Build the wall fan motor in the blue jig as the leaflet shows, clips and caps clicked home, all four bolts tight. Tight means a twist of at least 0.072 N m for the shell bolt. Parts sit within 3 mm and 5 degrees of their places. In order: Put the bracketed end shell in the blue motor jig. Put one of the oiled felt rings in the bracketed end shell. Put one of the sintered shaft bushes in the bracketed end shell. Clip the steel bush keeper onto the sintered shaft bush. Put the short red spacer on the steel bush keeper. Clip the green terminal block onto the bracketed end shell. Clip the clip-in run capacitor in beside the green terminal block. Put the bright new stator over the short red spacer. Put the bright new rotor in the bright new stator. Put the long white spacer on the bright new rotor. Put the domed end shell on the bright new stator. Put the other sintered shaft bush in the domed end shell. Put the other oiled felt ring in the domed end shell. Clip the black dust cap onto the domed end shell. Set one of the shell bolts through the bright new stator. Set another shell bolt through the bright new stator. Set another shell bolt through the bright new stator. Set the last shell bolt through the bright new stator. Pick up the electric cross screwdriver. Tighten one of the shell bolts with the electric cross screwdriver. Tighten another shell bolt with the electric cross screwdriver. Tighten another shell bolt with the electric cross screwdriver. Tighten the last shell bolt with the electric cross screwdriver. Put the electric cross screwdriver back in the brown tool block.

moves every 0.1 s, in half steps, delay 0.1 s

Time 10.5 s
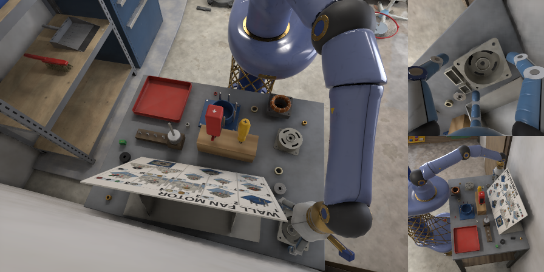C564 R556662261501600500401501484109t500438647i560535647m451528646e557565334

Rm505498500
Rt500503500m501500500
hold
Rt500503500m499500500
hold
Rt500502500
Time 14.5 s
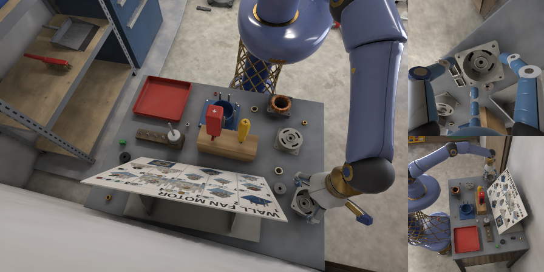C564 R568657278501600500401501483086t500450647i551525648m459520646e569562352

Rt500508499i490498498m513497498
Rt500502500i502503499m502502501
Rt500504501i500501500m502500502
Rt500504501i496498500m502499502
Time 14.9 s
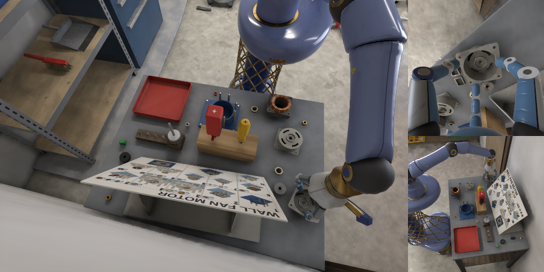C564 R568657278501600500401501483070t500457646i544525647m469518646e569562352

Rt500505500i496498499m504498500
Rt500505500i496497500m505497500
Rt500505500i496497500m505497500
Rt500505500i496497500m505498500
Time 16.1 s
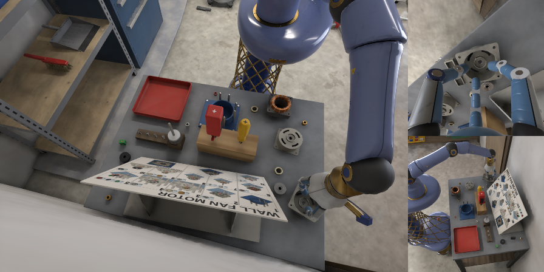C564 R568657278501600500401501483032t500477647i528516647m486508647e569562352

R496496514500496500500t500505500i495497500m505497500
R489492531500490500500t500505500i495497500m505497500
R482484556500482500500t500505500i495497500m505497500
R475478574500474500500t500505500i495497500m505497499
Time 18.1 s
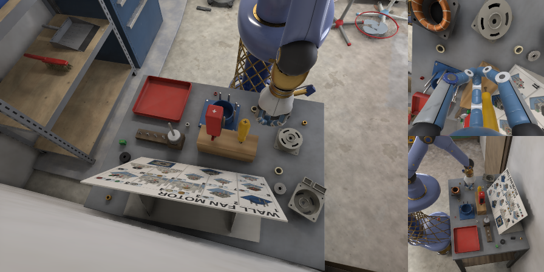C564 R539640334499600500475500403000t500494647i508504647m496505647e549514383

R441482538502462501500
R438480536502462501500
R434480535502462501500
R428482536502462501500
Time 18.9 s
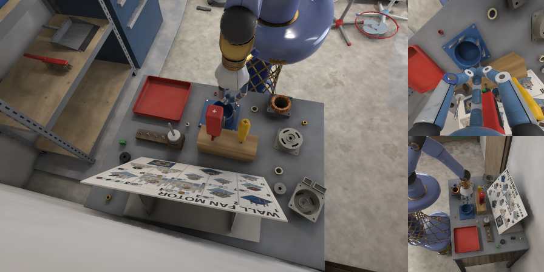C564 R510634350498600500529501404000t500494647i508504647m496505647e534509397

R455536521502490501500
R483532508
R499520502
R500508500
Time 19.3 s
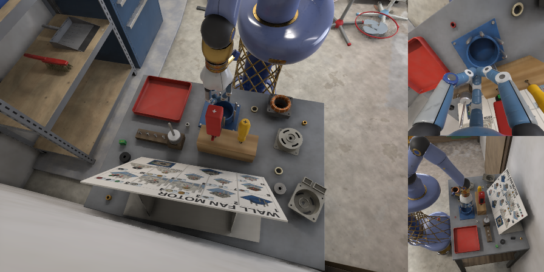C564 R502641354498600501535502406000t500494647i508504647m496505647e527512396

hold
hold
hold
R516500498500494500500t500503498i495498497m505495496
R533502493500488500500t500474505i520512505m479510505
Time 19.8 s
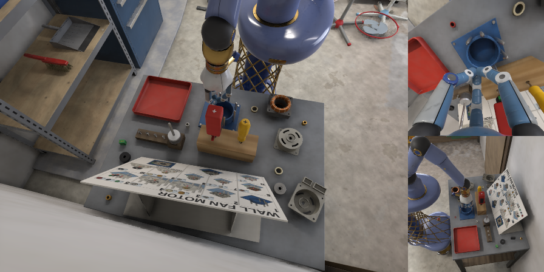C564 R502641354498600501535502406000t500494647i508504647m496505647e526512395

R557504487500480500500t500447504i548528503m449527503
R574506482501472498500t500440500i555533499m445531500
R581506482501466498500t500456495m457524494
R581506482500462500500t500476494
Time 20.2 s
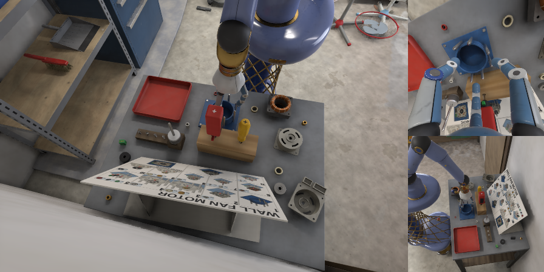C564 R513642352498600501548502412089t500446652i546526652m456526653e530512394

R576506483500460500500
R570506484501460498500i503501499
R568504485501462498500t500499500m499501500
R565504485501462498500t500501500
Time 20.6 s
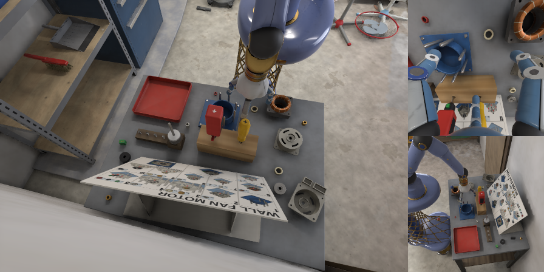C564 R529644348498600501571502429136t500423647i565538647m435538646e536512391

R562504483501460498500
R557506480499460497500
R554506476499462497500
R552504472500462500500
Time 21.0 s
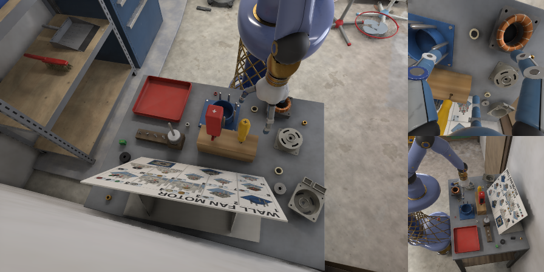C564 R542645344499600501588502452136t500424647i566538646m434538647e540513387

R550504468500462500500
R548506467498462499500
R543506464499460497500
R539504459501460498500
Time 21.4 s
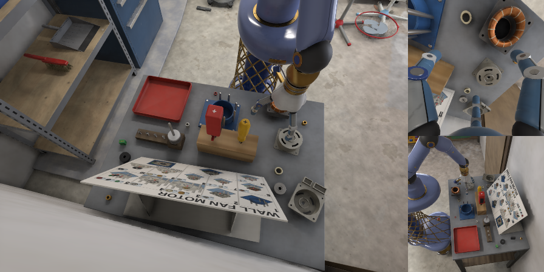C564 R552646338499600501598502479136t500424647i566538646m434538647e542516382

R534504455500462500500
R534506453498462499500
R530506451498462499500
R525504447500462500500
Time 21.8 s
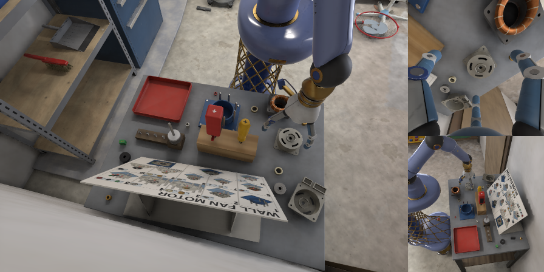C564 R560647329499600501600501507136t500424647i566538646m434538647e542521376

R520504444500460500500
R516504443498460499500
R513504441498462499500
R512504438498462499500
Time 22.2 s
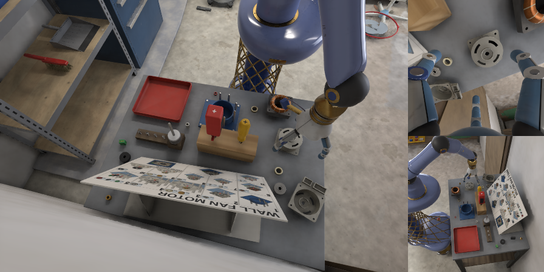C564 R565648315499600501592500539136t500424647i566538646m434538647e541530368

R511506433498462499500
R510506430498462499500
R510508427497462501500
R511510421497462501500
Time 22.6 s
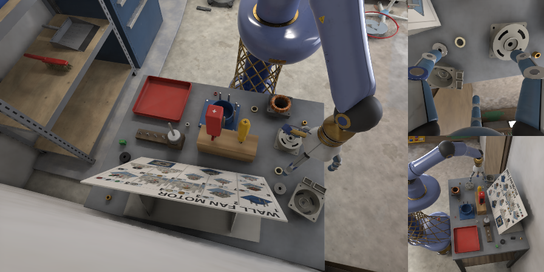C564 R567649303500600501580499561136t500424647i566538646m434538647e540539363

R511512414498462499500
R511516414498466499500
R511520433497476501500
R507522457497488501500
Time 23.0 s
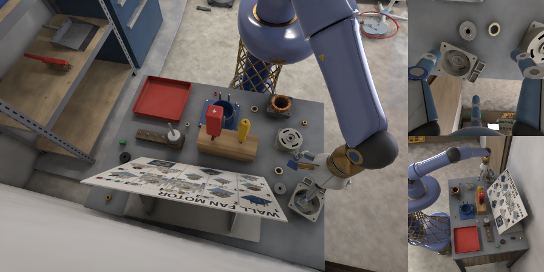C564 R569652286501600501560499580136t500424647i566538646m434538647e544555355

R503514478
hold
hold
hold
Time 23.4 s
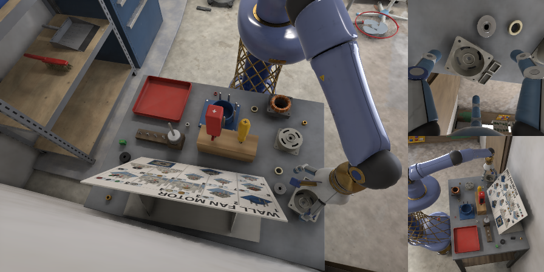C564 R570655280500600501556499583136t500424647i566538646m434538647e547563352

hold
R503514502
R505530503497498501500
R503534502
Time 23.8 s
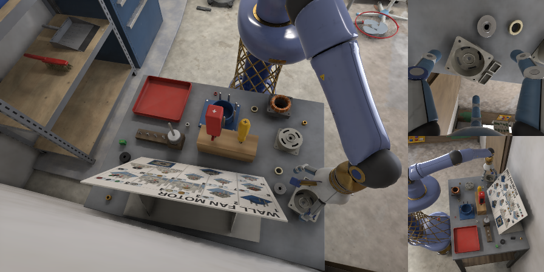C564 R570657280500600500556500583136t500424647i566538646m434538647e548563352

R501528503
R499518502
hold
hold
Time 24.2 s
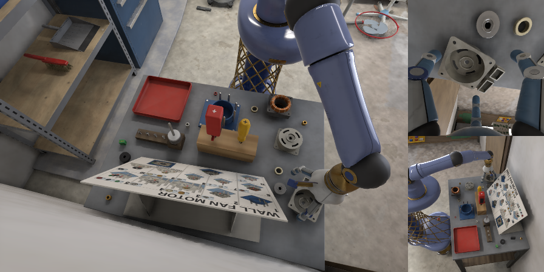C564 R570662280500600499555501583136t500424647i566538646m434538647e548565351

Rt500503500i497499500m502499500
Rt500505500i495497500m504498500
Rt500505500m504498500
Ri496497500m504498500
Rt500498500i496498500m504498500
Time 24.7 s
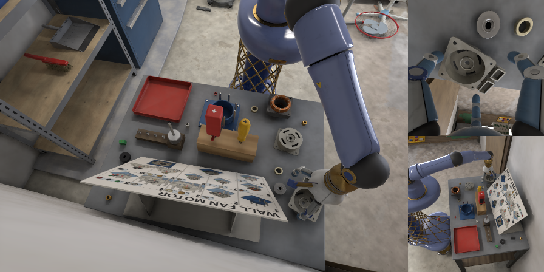C564 R570662280500600499555501583124t500429647i560534647m439535647e548565351

Rt500497500i495498500m504498500
Ri495498500m504498500
Ri495497500m504497500
R500500500i496497500m504497500
Ri495497500m504497500
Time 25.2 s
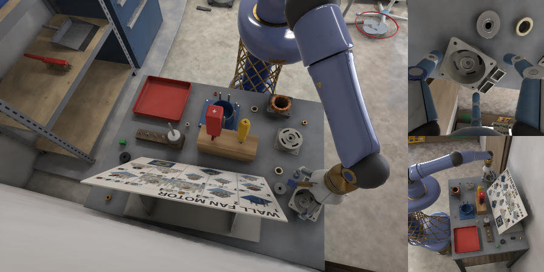C564 R571662280500600499555501583117t500426647i553531646m445532647e548565351

Ri495497500m504498500
Ri495497500m504498500
Ri495497500m504498500
Ri495497500m504498500
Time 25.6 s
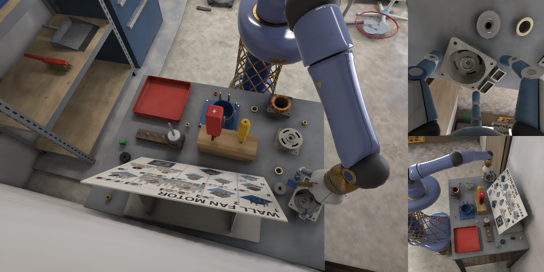C564 R571662280500600499555501583109t500426647i548527646m449529647e548565351

Ri495497500m504498500
Ri495497500m504497500
Ri499500500m504497500
Ri501500500m504497500
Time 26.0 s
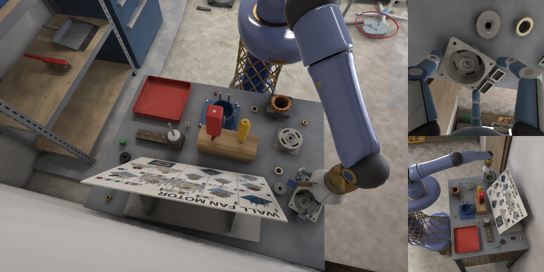C564 R571662280500600499555501583102t500426647i543525646m454526647e548565351

Rm504498500
Rm504498500
Rt500512500i496498500
Rt500516501i491495500m507496500
Rt500516501i488493499m510494499
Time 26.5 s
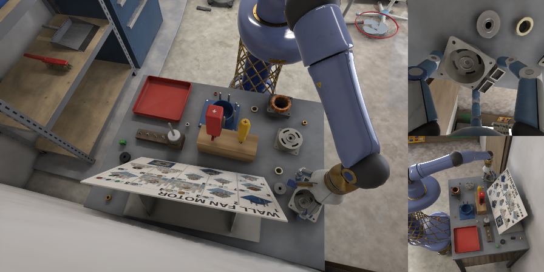C564 R571662280500600499555501583099t500428647i544525646m457525647e548565351

Rt500513501m511492499
Rm511491498
Rm509492499
Rm508493499
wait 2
R500490500
R500480500
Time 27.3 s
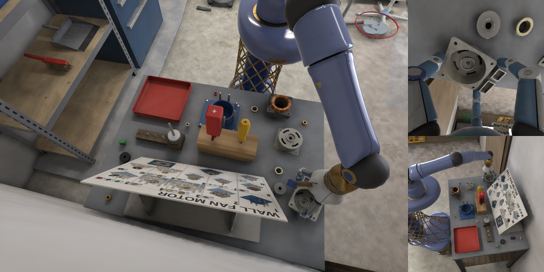C564 R570662280500600499555501583096t500431646i542526647m458526647e548565351

R500476500
R500480500
R500488500
hold
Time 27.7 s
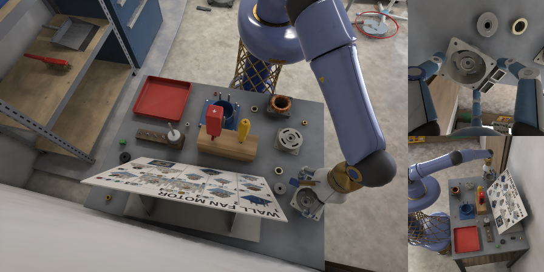C564 R571658280500600499555501583096t500431646i542526647m458526647e547563352

R499496502
hold
hold
hold
R499490509500508500500
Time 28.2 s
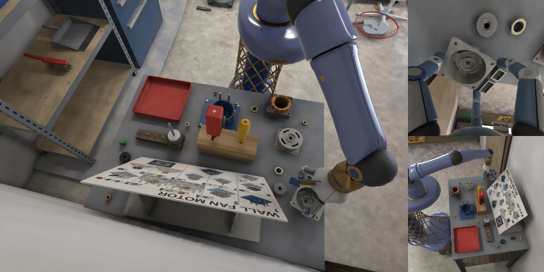C564 R571658280500600499555501583096t500431646i542526647m458526647e547562352

R498480521500518500500
R496476536500528500500
R495480544500534500500
R492484548500538500500
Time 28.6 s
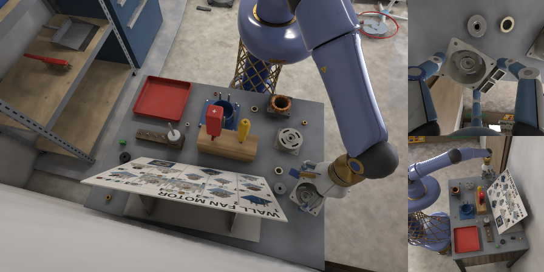C564 R570655284500600499565501576096t500432646i542526647m458526647e545556354

R492486548501540498500
R495488544501538498500
R494490542503538499500
R495490540502538501500
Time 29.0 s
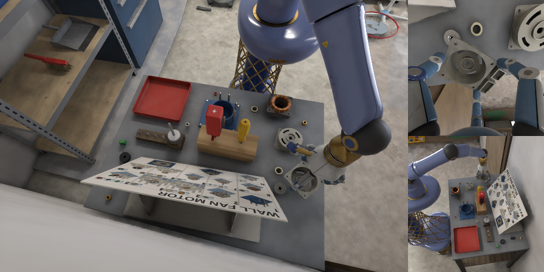C564 R569652294500600498583501555096t500432646i542527647m458526647e543545359

R495490540500540500500
R495492537501538498500
R495492537501538498500
R496492536503538499500
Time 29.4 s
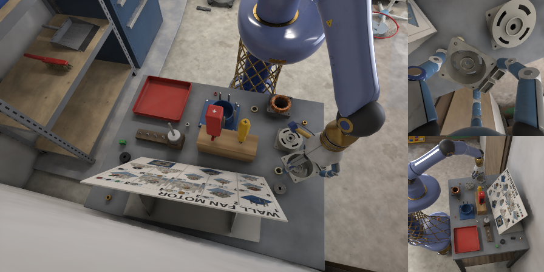C564 R568650302500600499596501529096t500432646i542527647m458526647e544537363

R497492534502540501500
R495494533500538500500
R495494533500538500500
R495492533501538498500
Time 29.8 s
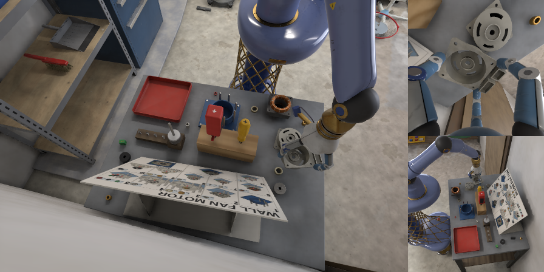C564 R567649310500600499600500501096t500432646i542527647m458526647e546531367

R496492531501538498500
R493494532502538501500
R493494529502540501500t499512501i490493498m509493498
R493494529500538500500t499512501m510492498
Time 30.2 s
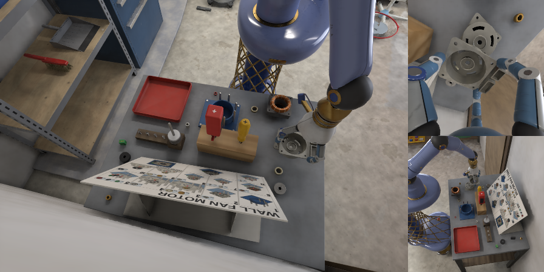C564 R565648317499600499595500469092t500433646i541527647m460524647e549525371

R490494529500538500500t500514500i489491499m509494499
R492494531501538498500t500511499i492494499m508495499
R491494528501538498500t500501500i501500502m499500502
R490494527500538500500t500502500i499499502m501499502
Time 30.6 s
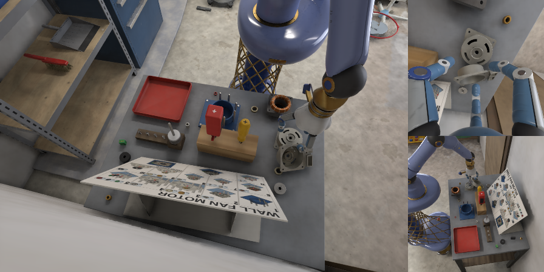C564 R564647323500600499583500444060t500451646i528516645m472516645e550521375

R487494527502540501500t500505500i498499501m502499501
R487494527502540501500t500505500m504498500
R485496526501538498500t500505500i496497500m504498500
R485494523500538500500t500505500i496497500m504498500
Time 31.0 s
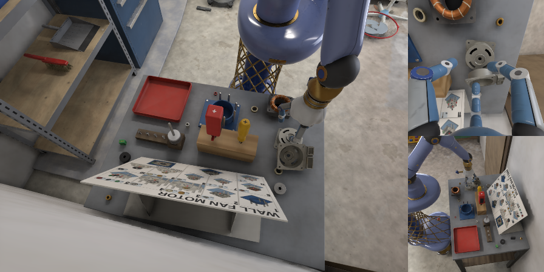C564 R561646328499600500566500425057t500454647i527516646m472516646e552518378

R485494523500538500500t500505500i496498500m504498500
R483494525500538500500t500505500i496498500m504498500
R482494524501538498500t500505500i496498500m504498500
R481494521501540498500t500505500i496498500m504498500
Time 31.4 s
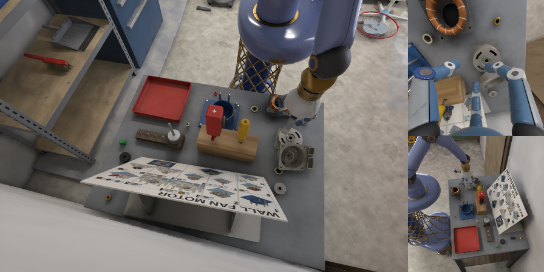C564 R558645333499600499542500409047t500459647i523513646m477513646e553515381

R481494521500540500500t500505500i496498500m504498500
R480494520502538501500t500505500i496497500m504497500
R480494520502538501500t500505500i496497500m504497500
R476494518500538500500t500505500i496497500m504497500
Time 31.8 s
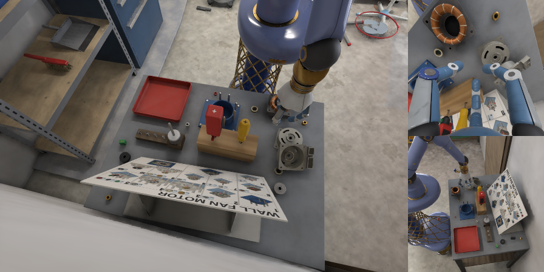C564 R554643338499600500511500401034t500466647i518510647m482510647e553513385

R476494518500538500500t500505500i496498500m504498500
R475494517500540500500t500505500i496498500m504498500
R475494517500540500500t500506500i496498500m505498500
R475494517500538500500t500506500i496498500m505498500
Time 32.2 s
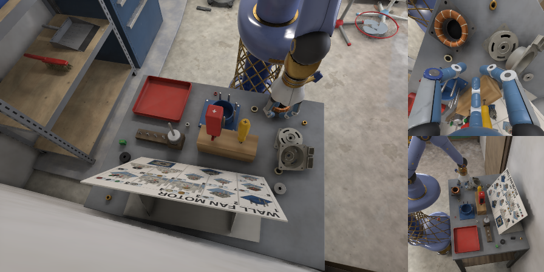C564 R549642342499600500486500401024t500472647i514508647m486508647e553511387

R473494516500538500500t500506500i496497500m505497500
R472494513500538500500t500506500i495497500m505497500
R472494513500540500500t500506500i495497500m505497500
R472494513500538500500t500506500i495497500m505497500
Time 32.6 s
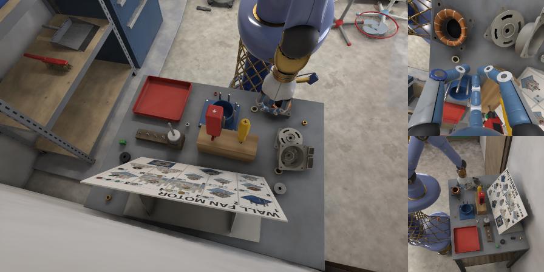C564 R544641345500600500458499409011t500480647i509505647m491505647e552510389

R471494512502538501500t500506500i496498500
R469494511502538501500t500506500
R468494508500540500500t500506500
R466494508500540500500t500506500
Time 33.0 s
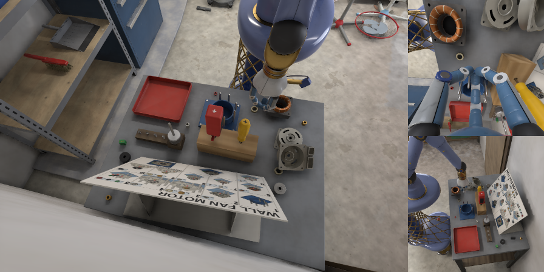C564 R538640347499600500435500424002t500487647i507503648m494503648e552509390

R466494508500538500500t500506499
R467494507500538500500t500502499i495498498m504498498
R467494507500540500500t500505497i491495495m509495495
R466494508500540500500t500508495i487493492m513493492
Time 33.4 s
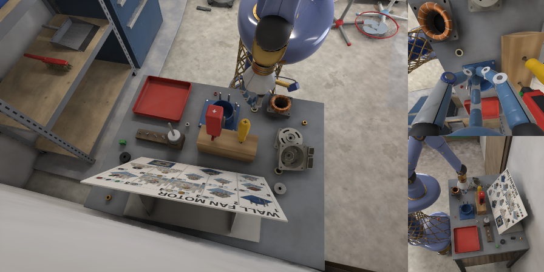C564 R530639349500600500416500446000t500491647i507503648m493504648e550509391

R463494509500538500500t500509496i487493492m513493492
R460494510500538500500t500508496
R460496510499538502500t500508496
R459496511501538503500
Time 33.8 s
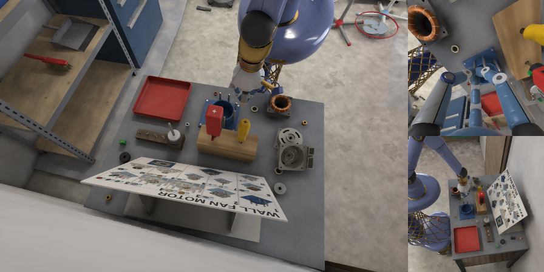C564 R522637351500600500403500476000t500492647i506503648m494503648e548509391

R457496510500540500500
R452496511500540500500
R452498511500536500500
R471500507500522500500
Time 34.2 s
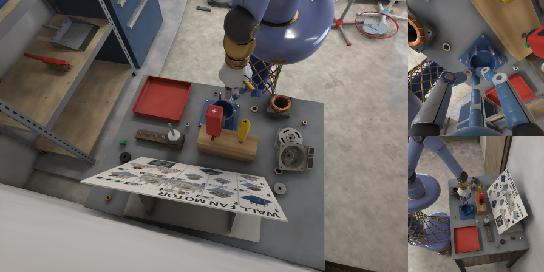C564 R512636353500600500400500504000t500492647i506503648m494503648e546509390

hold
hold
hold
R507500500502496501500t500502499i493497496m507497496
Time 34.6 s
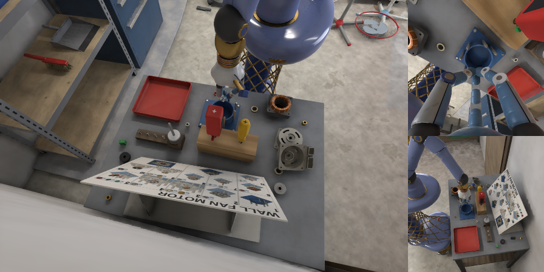C564 R510637354500600500401500511000t500492647i506503648m494503648e545510390

R516502498502490501500t500476505i518511504m482511504
R528502494502482501500t500447503i546528502m453527502
R536504493504472501500t500446501i551530500m448530500
R540504493506466499500t500459495i541524495m459524495
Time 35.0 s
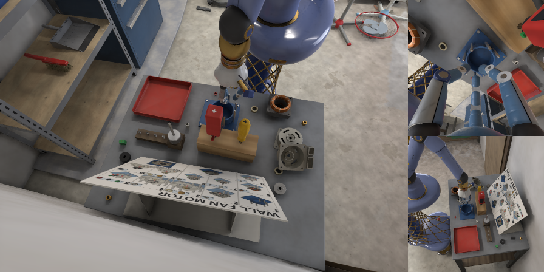C564 R513637354499600501400499504040t500467652i522513652m478513652e547510390

R543506493506464499500
R540504493506462499500t500492497
R538504494507462500500
R536504493506462499500
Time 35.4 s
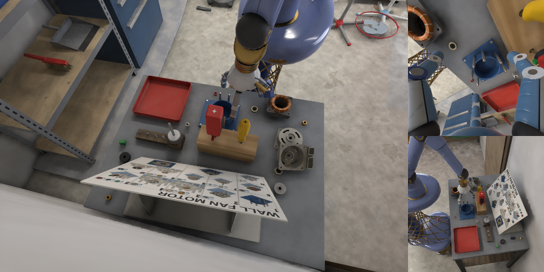C564 R521638352498600505402500478128t500427647i562536647m438536647e550510389

R534504492506462499500
R532504492507462497500
R532504492507464497500
R532504492507464497500
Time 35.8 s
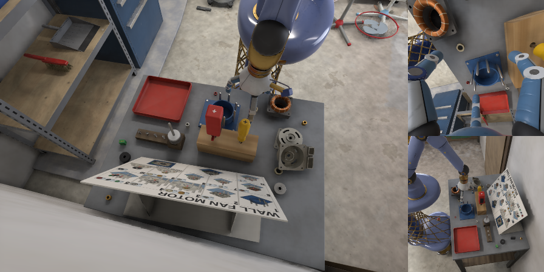C564 R529639351497600509413502452129t500427646i563536647m437536647e552510388

R530502491505462496500
R528502490506462494500
R525504490508462496500
R527504489507462497500
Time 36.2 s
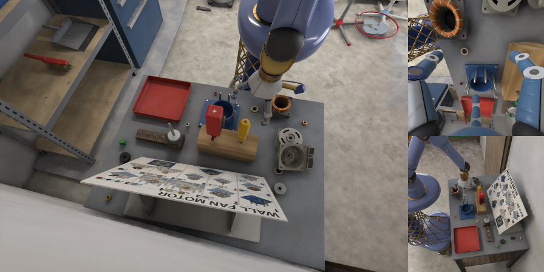C564 R535639349497599513429507430129t500427646i563536647m437536647e553511386

R527504489505464496500
R527504489506464494500
R525504488507464493500
R523502487507462493500
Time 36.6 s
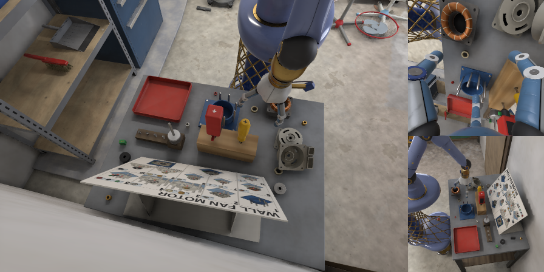C564 R541641346496598517454513412129t500427646i563536647m437536647e554514383

R523502487506462494500
R523504487506464494500
R524504485507464493500
R522502485507464493500
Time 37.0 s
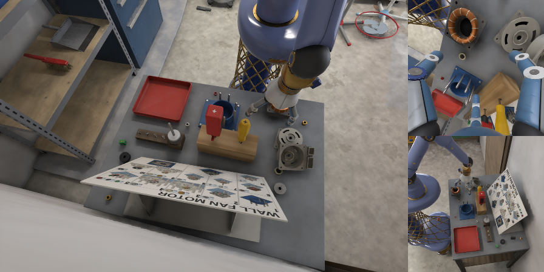C564 R546641343495598521480520404130t500427646i563536647m437536647e555516380

R521502483507464493500
R521504483507462493500
R521504483508462491500
R519504482507464490500
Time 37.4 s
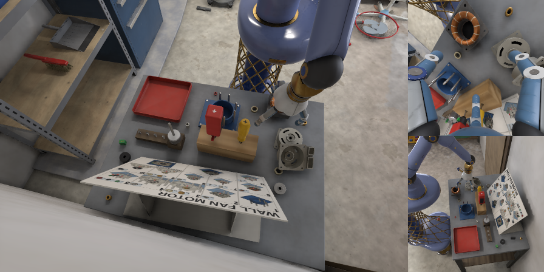C564 R550642340495597525504525403130t500427646i563536647m437536647e555518377

R518504481507464490500
R518504481507464490500
R519504479507464490500
R517502478507464490500
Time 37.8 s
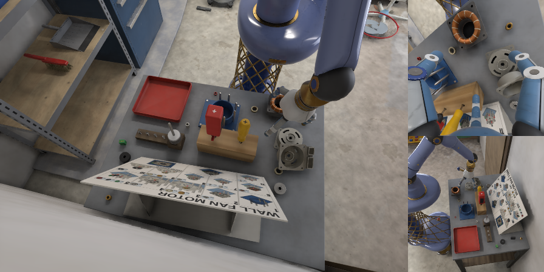C564 R554643336495596528532528410130t500427646i563536647m437536647e554522374

R515502477507464490500
R517504475507464490500
R515504474507466490500
R513504473508466488500
